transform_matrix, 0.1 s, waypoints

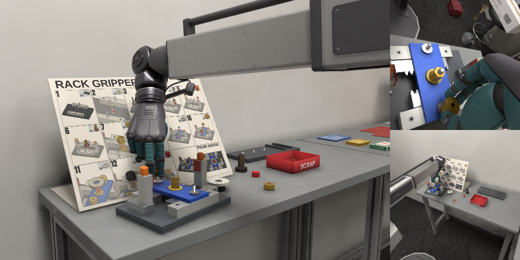R 753 30 78, 11 -12 -99, -70 69 -16, 17, tips 15 32 121, 24 64 123, 6 65 122, -8 28 65, -17 31 56. Camera 165 490 280, 71 -69 -16, -70 -72 -1
matrix: -0.701 -0.704 0.113 0.753 -0.713 0.691 -0.116 0.030 0.004 -0.162 -0.987 0.078; gripper: 0.017; thumb: 0.015 0.032 0.121; index: 0.024 0.064 0.123; middle: 0.006 0.065 0.122; ring: -0.008 0.028 0.065; little: -0.017 0.031 0.056

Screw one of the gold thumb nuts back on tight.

matrix: -0.701 -0.713 0.006 0.753 -0.713 0.701 -0.005 0.029 -0.001 -0.008 -1.000 0.077; gripper: 0.002; thumb: 0.017 0.047 0.115; index: 0.022 0.058 0.121; middle: 0.006 0.054 0.118; ring: -0.008 0.029 0.064; little: -0.016 0.031 0.058
